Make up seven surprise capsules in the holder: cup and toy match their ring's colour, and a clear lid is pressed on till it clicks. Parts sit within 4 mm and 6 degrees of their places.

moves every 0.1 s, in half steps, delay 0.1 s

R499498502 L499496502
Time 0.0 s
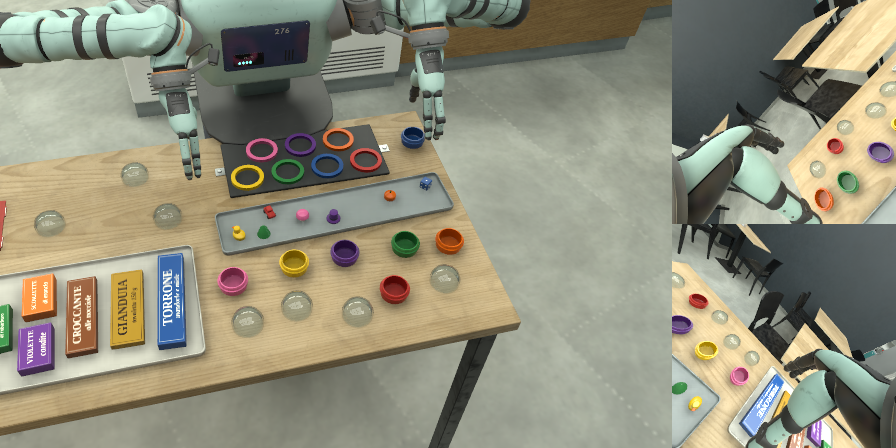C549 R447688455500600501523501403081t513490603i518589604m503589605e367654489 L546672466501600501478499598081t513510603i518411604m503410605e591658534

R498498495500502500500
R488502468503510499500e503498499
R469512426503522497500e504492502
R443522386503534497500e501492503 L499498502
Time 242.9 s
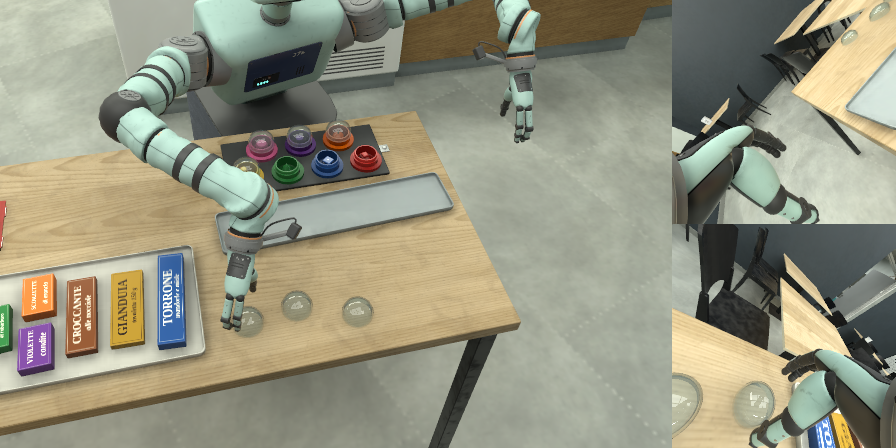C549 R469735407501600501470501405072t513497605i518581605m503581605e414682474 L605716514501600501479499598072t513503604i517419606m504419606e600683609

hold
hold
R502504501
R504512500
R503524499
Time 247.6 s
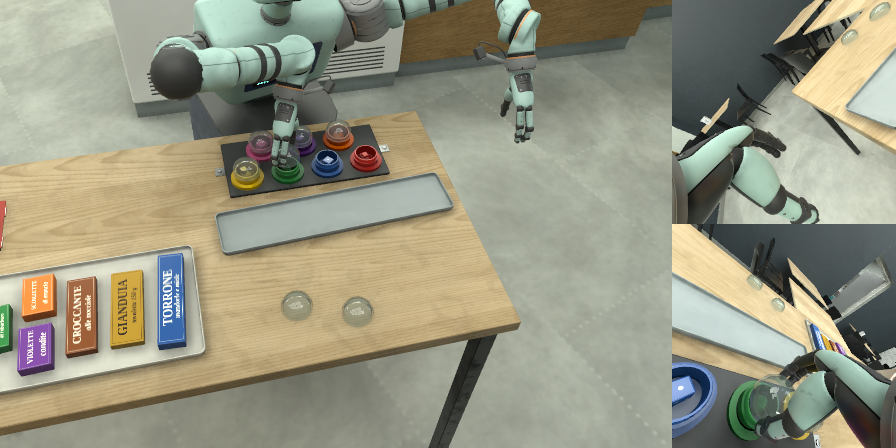C549 R485733504501600500470500405053t513505605i518571605m504571605e438665482 L605716514501600501479499598072t513503604i517419606m504419606e600683609

hold
hold
hold
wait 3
R496498500
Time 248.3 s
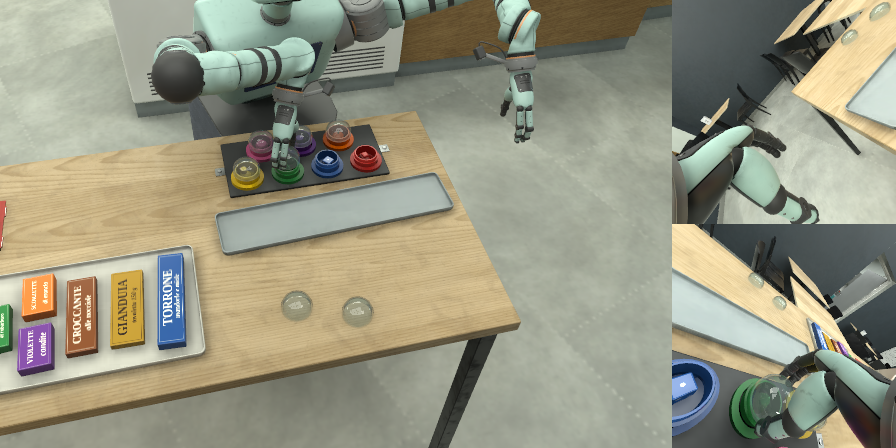C549 R484734504501600500470501405053t513505605i518571605m504571605e439666482 L605716514501600501479499598072t513503604i517419606m504419606e600683609

hold
hold
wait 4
R499500497
R502502496
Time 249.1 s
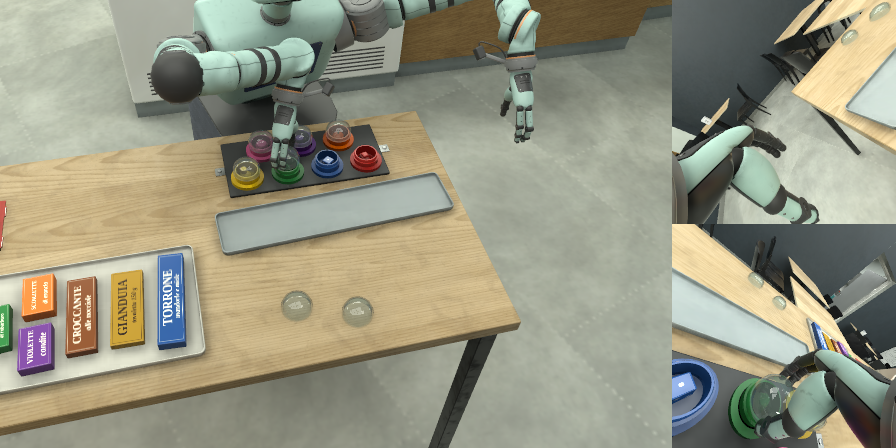C549 R484734503501600500470501405053t513505605i518571605m504571605e438666482 L605716514501600501479499598072t513503604i517419606m504419606e600683609

R500506500
R497506501
R497506501
R497506501m499497500
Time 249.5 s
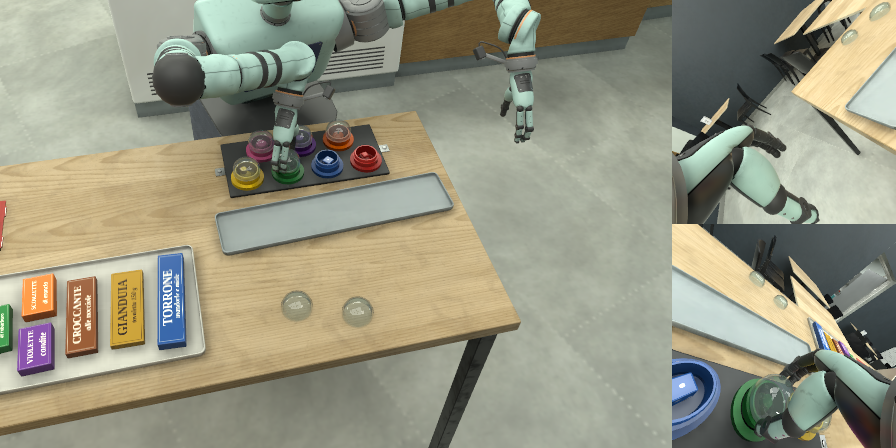C549 R485736503501600500470501405053t513505605i518571605m504571605e439667481 L605716514501600501479499598072t513503604i517419606m504419606e600683609

R498506499
R498506499
R499506502
R497506501
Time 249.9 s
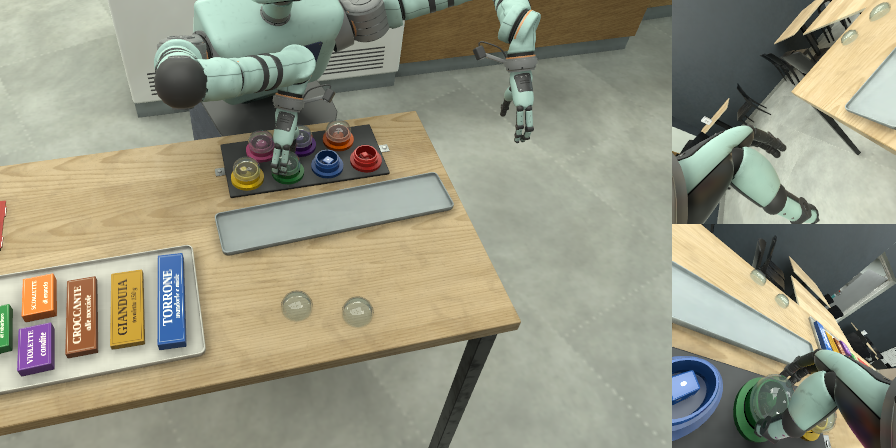C549 R485738503501600500470501405053t513505605i518571605m503571605e440668481 L605716514501600501479499598072t513503604i517419606m504419606e600683609

R497504501
hold
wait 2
R497500501
R498500504
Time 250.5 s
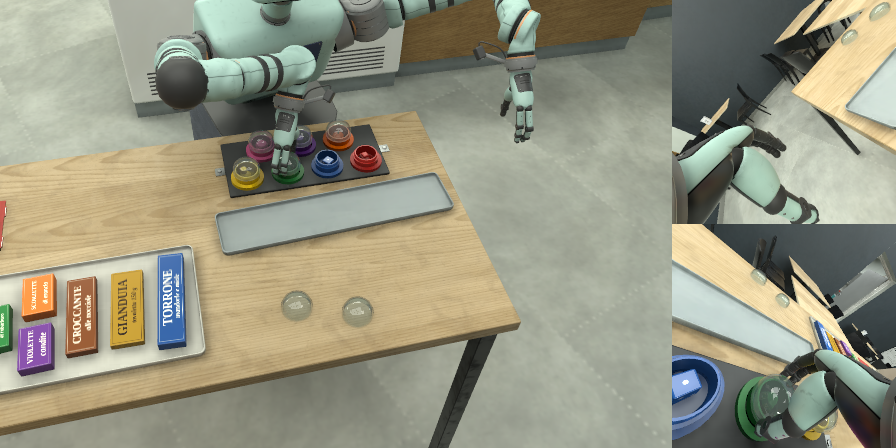C549 R485738503501600500470501405053t513505605i518571605m503571605e440668481 L605716514501600501479499598072t513503604i517419606m504419606e600683609

R500502504
R500502504
R498504504
hold
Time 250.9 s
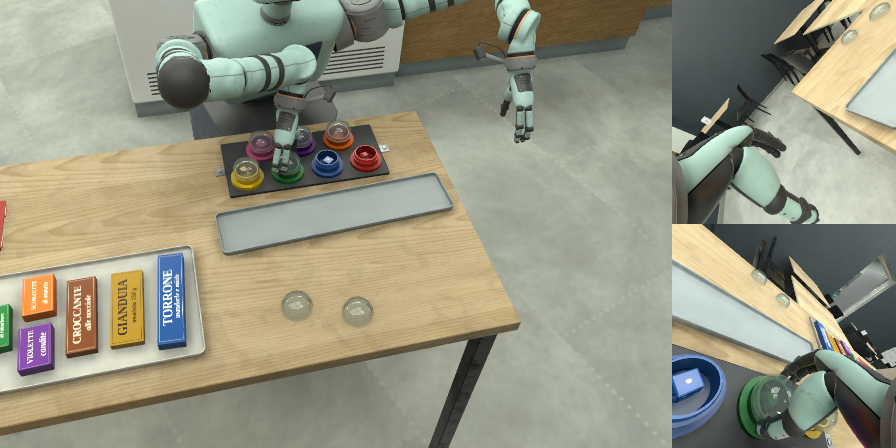C549 R485738503501600500470501405053t513506605i518571605m502571605e441668481 L605716514501600501479499598072t513503604i517419606m504419606e600683609

R497504501
hold
hold
R497498501
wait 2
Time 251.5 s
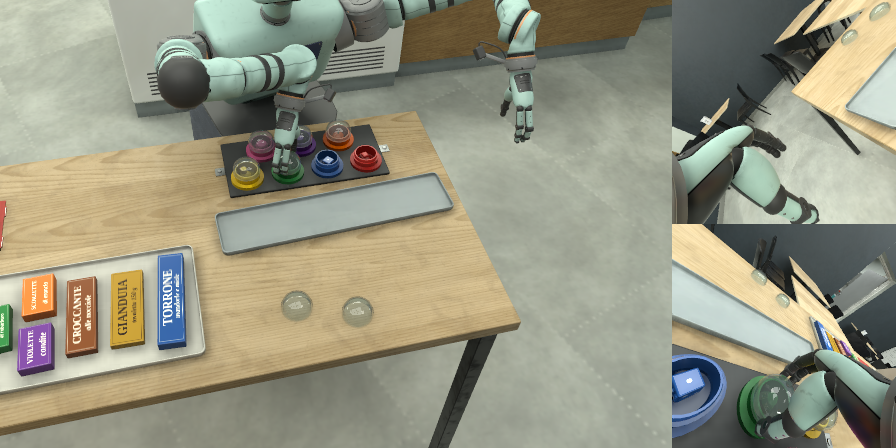C549 R485738504501600500470501405053t513506605i518571605m502571605e441668481 L605717514501600501479499598072t513503604i517419606m504419606e600683609

hold
R497498501
hold
hold
hold
R497498501
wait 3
R497502501t500510500i499494500m501497500
R497506501t500504500i500498500m500499500
Rt500499500i500501500m500501500
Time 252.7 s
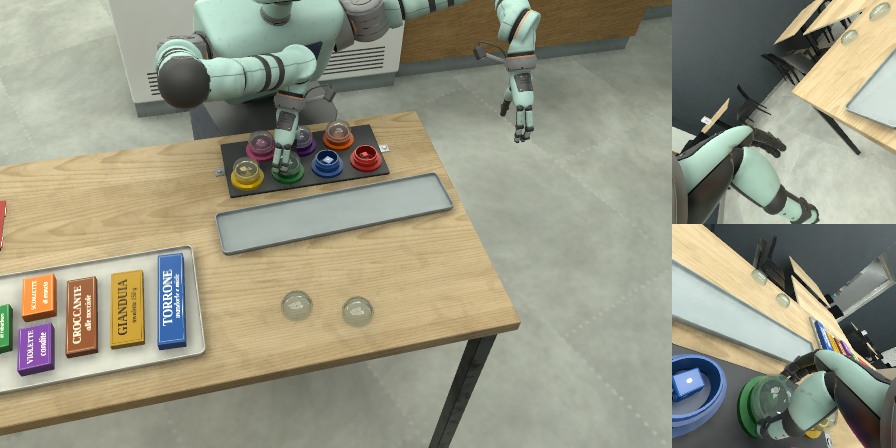C549 R485738504501600500470501405053t513506605i518571605m503571605e441668481 L605716514501600501479499598072t513503604i517419606m504419606e600683609

R497502501i500501500m500501500
R497492501t500498500i500502500m500502500
R498480499t500498500i500502500m500503500
R499464493t500495500i500506500m500506500
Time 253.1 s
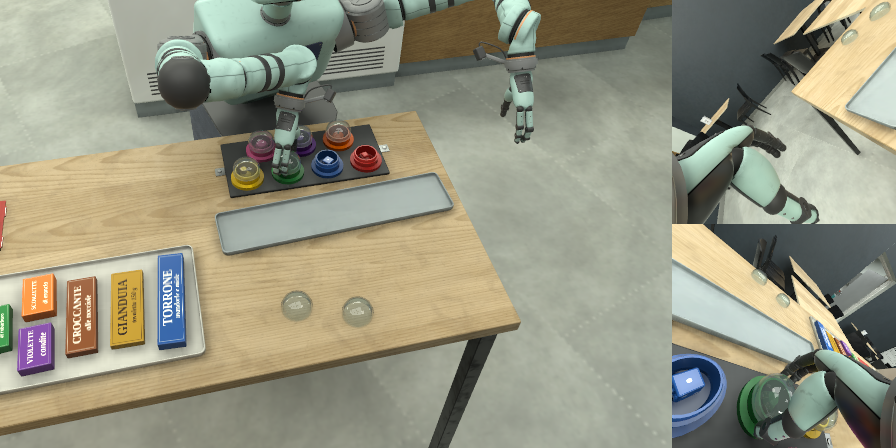C549 R485738503501600500470501405057t513504605i518573605m503573605e441668481 L605717513501600501479499598072t513503604i517419606m504419606e600683609

R500452480t500493500i500508500m500508500
R503458449500498500500t500495500
R503472418m501503500
R504486401500498500500
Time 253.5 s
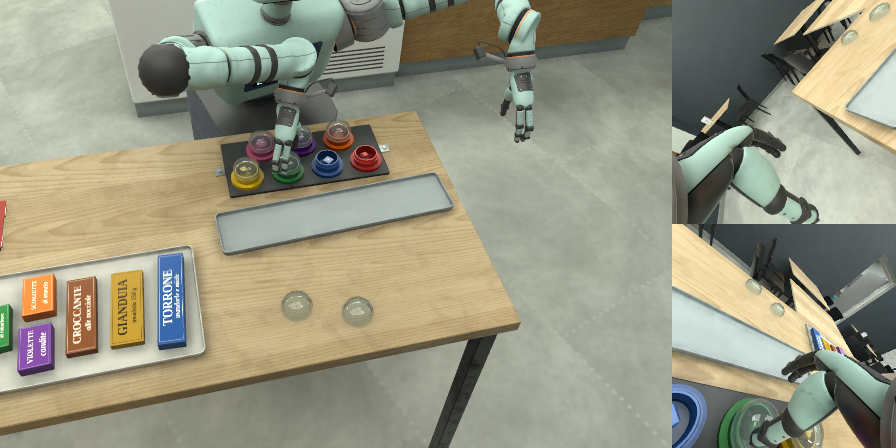C549 R486729495501600501471501404071t513497605i518581605m503581605e433663482 L605716514501600501479499598072t513503604i517419606m504419606e600683609

R504494395500496500500
R505496393
R507496394496498498500
R507498394496496498500
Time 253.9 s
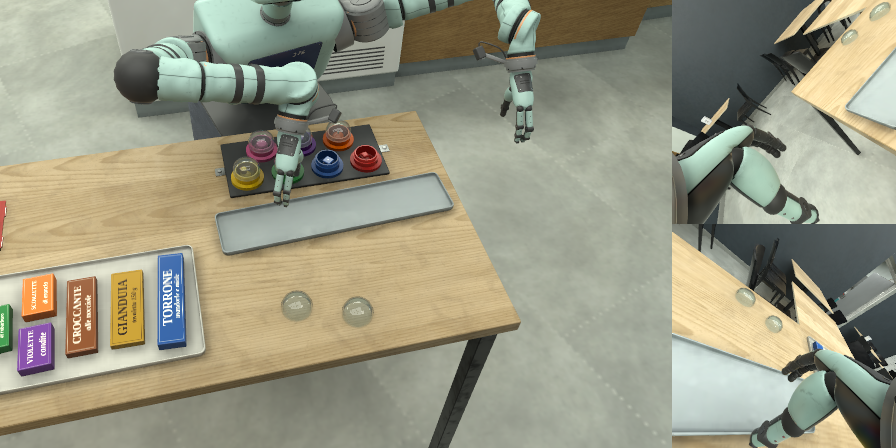C549 R487728475500600502473502404072t513497605i518582605m504581605e423665481 L605716514501600501479499598072t513503604i517419606m504419606e600683609

R505500393
R506498391498498499500
R505498393498496499500
R507500394
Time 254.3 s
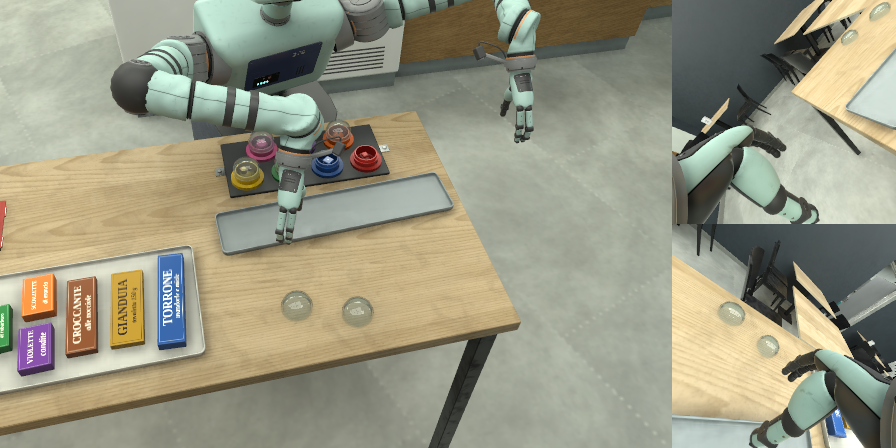C549 R490728448500600502475502403072t513497605i518582605m504581605e421669479 L605716514501600501479499598072t513503604i517419606m504419606e600683609

R506502396496498498500
R505508404496496498500
R502514414
R503522434
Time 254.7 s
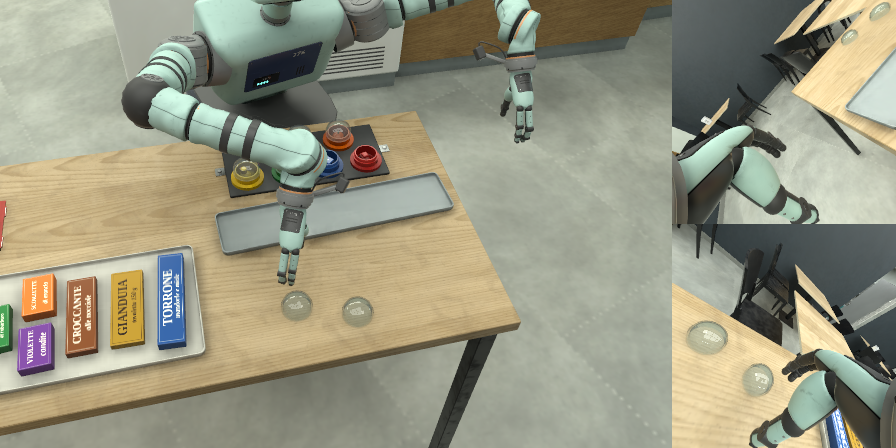C549 R492730426500600502477502403072t513497605i518582605m504581605e425675476 L605716514501600501479499598072t513503604i517419606m504419606e600683609

R502528455
R500524474498498499500
R500518491
R500508500
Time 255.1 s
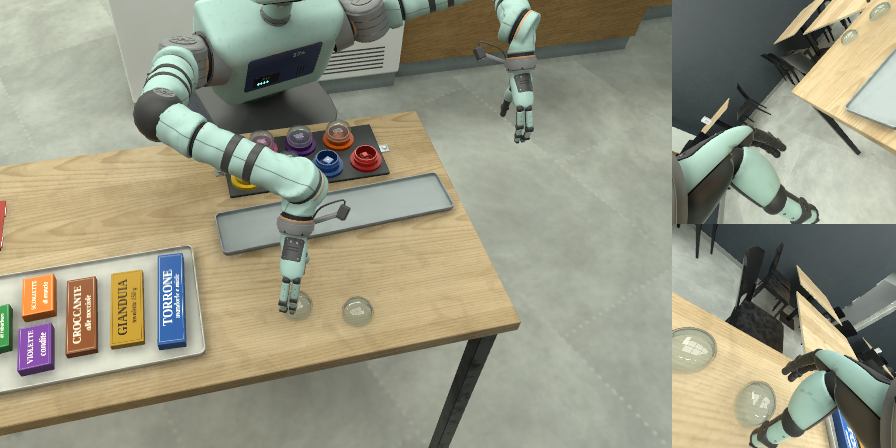C549 R492735417500600502478502402072t513497605i518582605m504581605e430680474 L605716514501600501479499598072t513503604i517419606m504419606e600683609

R499502502
hold
hold
hold
R497504501
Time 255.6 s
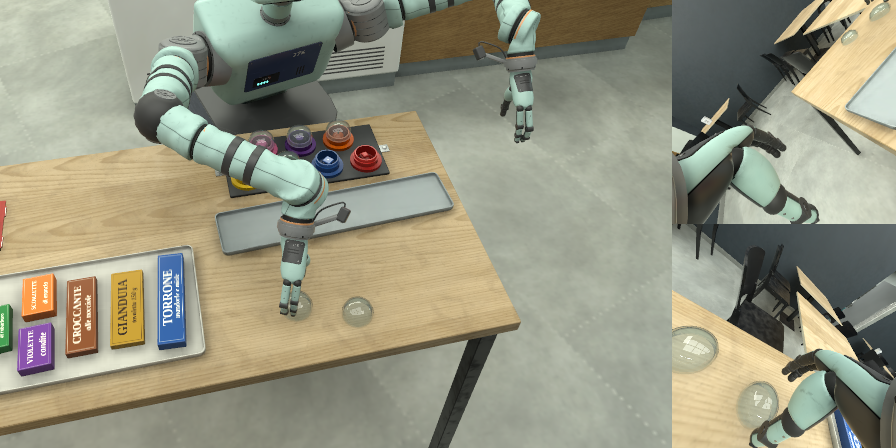C549 R492736416500600501478501402072t513497605i518582605m504581605e430681474 L605716514501600501479499598072t513503604i517419606m504419606e600683609

R498514499
R500522500
R499528502
R497528501
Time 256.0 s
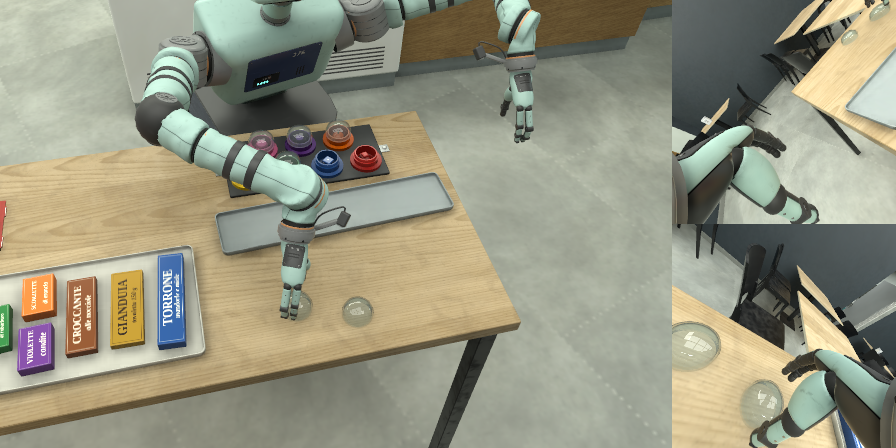C549 R492739416500600501478501402072t513497605i518582605m504581605e430683473 L605716514501600501479499598072t513503604i517419606m504419606e600683609

R497520501e503528493
R497512501e504520495
R497508501
hold
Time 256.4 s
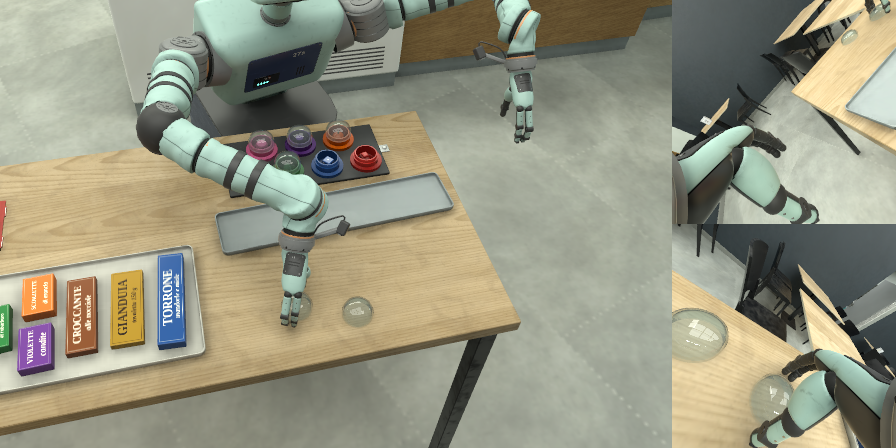C549 R493745416500600501478501402072t513497605i518582605m504581605e430687472 L605716514501600501479499598072t513503604i517419606m504419606e600683609

hold
hold
Rt500505500i500493500m500494500
Rt500511500i500487500m500489500
Rt500511500i500487500m500488500
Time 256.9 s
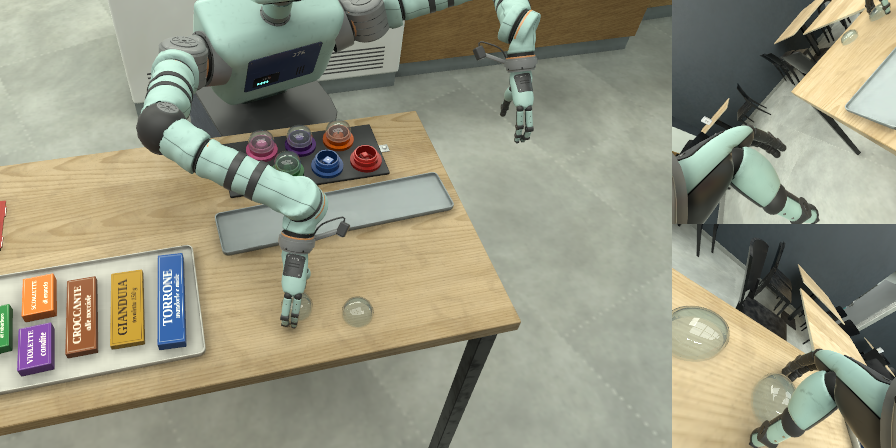C549 R493746416500600501478501402069t513498605i518580605m504580605e430687472 L605716514501600501479499598072t513503604i517419606m504419606e600683609

Rt500511500i500487500m500488500
Rt500500499i500499500m500494500
Rt500505500i500498500m500501499
Rt500512500i499496500m500501499
